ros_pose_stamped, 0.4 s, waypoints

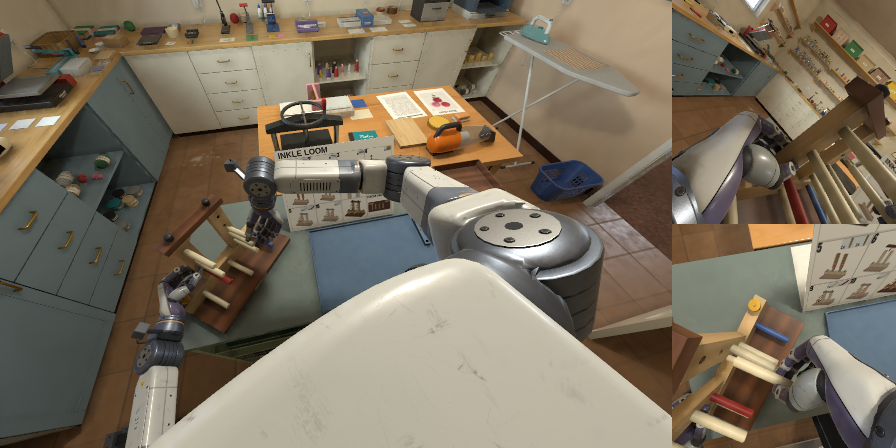R 522 -58 1049, -10 72 -69, 31 -64 -71, 10, tips 15 35 124, 20 60 125, 4 61 125, -13 56 122, -28 58 109. L 560 117 995, 40 -91 -11, -92 -40 -2, 16, tips 19 -32 124, 22 -63 127, 4 -63 126, -13 -63 122, -27 -59 108. Base. Camera 105 -43 1610, 45 -34 -82, -61 -79 0
right_pose: {position: {x: 0.5224, y: -0.0583, z: 1.0493}, orientation: {x: -0.904, y: -0.163, z: -0.017, w: 0.394}}
right_gripper: {position: 0.0102}
right_thumb: {thumb_x: 0.0150, thumb_y: 0.0351, thumb_z: 0.1237}
right_index: {index_x: 0.0204, index_y: 0.0599, index_z: 0.1252}
right_middle: {middle_x: 0.0044, middle_y: 0.0609, middle_z: 0.1251}
right_ring: {ring_x: -0.0128, ring_y: 0.0560, ring_z: 0.1218}
right_little: {little_x: -0.0276, little_y: 0.0575, little_z: 0.1095}
left_pose: {position: {x: 0.5604, y: 0.1167, z: 0.9950}, orientation: {x: 0.619, y: -0.414, z: 0.562, w: 0.359}}
left_gripper: {position: 0.0161}
left_thumb: {thumb_x: 0.0185, thumb_y: -0.0321, thumb_z: 0.1244}
left_index: {index_x: 0.0216, index_y: -0.0631, index_z: 0.1268}
left_middle: {middle_x: 0.0042, middle_y: -0.0633, middle_z: 0.1258}
left_ring: {ring_x: -0.0127, ring_y: -0.0628, ring_z: 0.1222}
left_little: {little_x: -0.0268, little_y: -0.0590, little_z: 0.1084}
base: {forward: 0.0000, left: 0.0000, turn_left: 0.000}

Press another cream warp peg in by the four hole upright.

right_pose: {position: {x: 0.5272, y: -0.0568, z: 1.0484}, orientation: {x: -0.904, y: -0.157, z: -0.016, w: 0.397}}
right_gripper: {position: 0.0000}
right_thumb: {thumb_x: 0.0179, thumb_y: 0.0549, thumb_z: 0.1166}
right_index: {index_x: 0.0197, index_y: 0.0448, index_z: 0.1192}
right_middle: {middle_x: 0.0046, middle_y: 0.0555, middle_z: 0.1230}
right_ring: {ring_x: -0.0128, ring_y: 0.0550, ring_z: 0.1218}
right_little: {little_x: -0.0275, little_y: 0.0575, little_z: 0.1095}
left_pose: {position: {x: 0.5590, y: 0.1149, z: 0.9868}, orientation: {x: 0.616, y: -0.404, z: 0.566, w: 0.371}}
left_gripper: {position: 0.0013}
left_thumb: {thumb_x: 0.0187, thumb_y: -0.0606, thumb_z: 0.1123}
left_index: {index_x: 0.0200, index_y: -0.0415, index_z: 0.1187}
left_middle: {middle_x: 0.0049, middle_y: -0.0541, middle_z: 0.1220}
left_ring: {ring_x: -0.0123, ring_y: -0.0572, ring_z: 0.1204}
left_little: {little_x: -0.0271, little_y: -0.0590, little_z: 0.1084}
base: {forward: 0.0000, left: 0.0001, turn_left: 0.001}
